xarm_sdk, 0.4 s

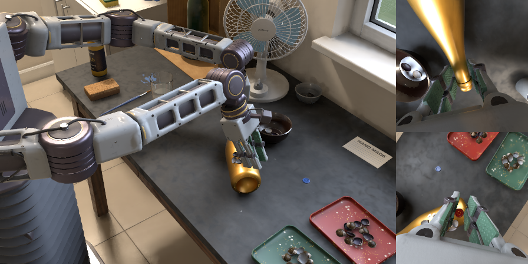R 746 122 128, 37 -6 -93, -42 -90 -11, 21. L 666 373 51, -1 0 -100, -97 -26 1, 35. Camera 751 -823 984, -12 76 -64, 99 16 0
right.set_servo_cartesian([745.8, 122.2, 127.7, -173.2, -21.3, -27.5])
right.set_gripper_position(157)
left.set_servo_cartesian([666.4, 372.7, 51.2, 179.7, 0.2, -75.0])
left.set_gripper_position(264)

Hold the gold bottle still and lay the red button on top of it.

right.set_servo_cartesian([743.0, 121.6, 121.2, -173.0, -21.9, -27.6])
right.set_gripper_position(113)
left.set_servo_cartesian([666.5, 372.6, 51.3, 179.8, 0.2, -75.0])
left.set_gripper_position(209)
